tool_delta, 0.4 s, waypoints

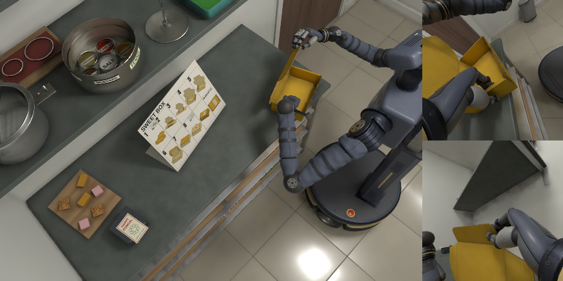R 275 1321 1119, -71 21 -68, -50 -82 27, 0, tips 19 43 123, 20 56 127, 4 51 124, -12 50 121, -28 49 109. L 248 1532 908, -4 100 3, -46 0 -89, 6, tips 14 -36 125, 22 -57 126, 2 -57 124, -10 -39 57, -21 -37 55. Base. Camera 2392, -8 89 45, 100 9 0

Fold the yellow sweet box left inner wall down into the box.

R493488508493501481500t491512494i500483494m500498499r500500500l500500500 L502502515500505500494t501480493i500501500m500501499r500501506l501500500 B500500500
